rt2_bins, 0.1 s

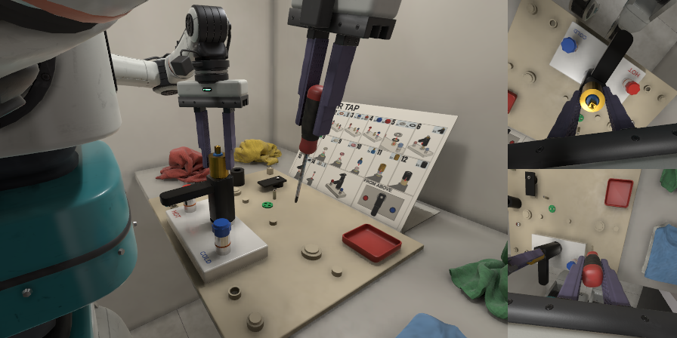R 395 -111 303, 0 21 -98, 0 -98 -21, 29. L 332 99 190, 1 0 -100, -67 74 0, 41. Base. Camera 117 -397 382, 49 79 -36, 85 -53 -2

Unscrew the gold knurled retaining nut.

0 128 128 128 128 128 128 254 128 128 128 128 128 135 182 128 128 128
